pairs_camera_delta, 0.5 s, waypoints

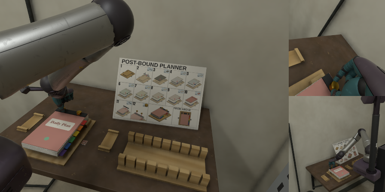R -370 54 824, -9 80 59, -24 -59 77, 6, tips 11 33 123, 16 62 125, 7 45 63, -10 43 56, -22 42 51. Base. Camera 592, 7 -84 -53

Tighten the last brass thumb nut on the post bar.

position x=+0 y=+0 z=+1 rotation rx=-0.6 ry=+6.1 rz=+3.8 grip=-6 thumb thumb_x=+11 thumb_y=+34 thumb_z=-16 index index_x=+6 index_y=-36 index_z=-19 middle middle_x=+0 middle_y=+0 middle_z=+0 ring ring_x=+0 ring_y=+0 ring_z=+0 little little_x=+0 little_y=+0 little_z=+0 | base forward=+0 left=+0 turn_left=+0.0
